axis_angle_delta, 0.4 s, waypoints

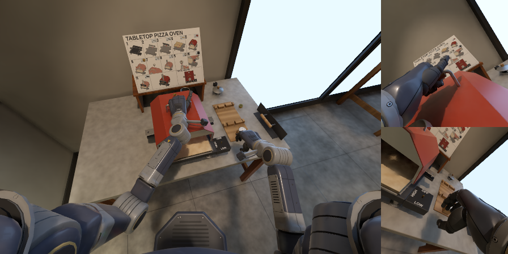R 464 -244 138, 20 3 -98, 96 17 21, 34, tips 15 22 124, 21 71 125, 4 71 125, -13 72 122, -27 74 109. L 646 43 234, 71 2 -70, -69 -13 -71, 0, tips 65 -96 79, 22 -37 66, 5 -38 57, -12 -36 56, -28 -40 69. Base. Head 0 53. Camera 109 0 762, 59 0 -80, 0 -100 0

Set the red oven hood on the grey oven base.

right position: -0.1 0.0 0.0; rotation: 0.05 -1.00 0.03 0.4; gripper: 3.5; thumb: 0.0 0.0 0.0; index: 0.0 0.0 0.0; middle: 0.0 0.0 0.0; ring: 0.0 0.0 0.0; little: 0.0 0.0 0.0
left position: 0.1 0.0 0.2; rotation: 0.68 0.74 0.00 0.9; thumb: -0.2 0.0 0.0; index: 0.0 -0.1 -0.2; middle: 0.0 -0.2 -0.3; ring: 0.0 -0.2 0.0; little: 0.0 0.0 -0.1
base: 0.0 0.0 0.0
head: 0.1 0.0
